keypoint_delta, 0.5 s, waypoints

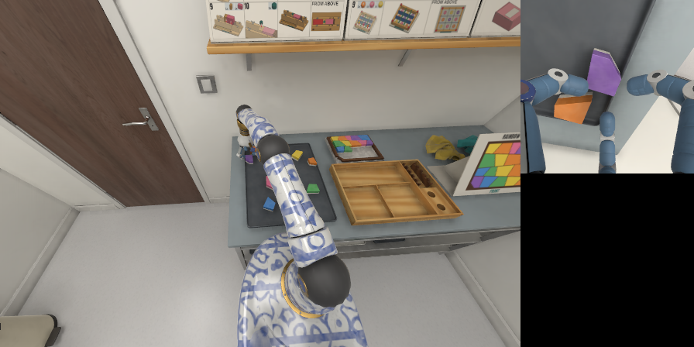R -68 689 662, 0 100 0, -99 0 14, 44, tips 0 -30 132, 27 15 133, -25 15 132. Base. Camera 745, 0 79 61, 100 0 0

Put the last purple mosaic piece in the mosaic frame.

R506529499505500500494500501t500497501i502501501m497502501
